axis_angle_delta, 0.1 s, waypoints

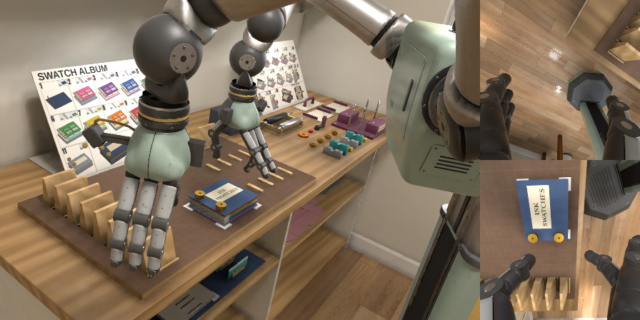R 452 -20 184, 0 -1 -100, -91 41 0, 69, tips 0 -44 145, 23 96 135, 0 42 147, -23 102 129. L 494 404 269, 0 0 -100, 0 -100 0, 126, tips 0 76 145, 23 -74 147, 0 -74 147, -23 -74 147. Base. Camera 355 875 610, 8 -90 -43, -98 -16 14

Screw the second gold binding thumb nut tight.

done
